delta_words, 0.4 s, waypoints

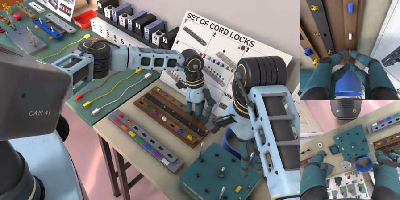R 188 543 356, 0 100 0, -40 0 92, 112, tips 19 -66 131, 19 66 131, -19 66 131, -19 -66 131. L 174 757 626, 24 94 -24, 70 0 71, 2, tips 18 9 131, 19 -9 131, -19 -6 130, -19 6 130. Base. Camera 791, -1 73 68, 100 2 0

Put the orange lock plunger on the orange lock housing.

R left 1 up 1 near 1 L left 35 up 35 near 4 tipaway 0 close 2t500496499i500507497m500503498r500498498 B500500500
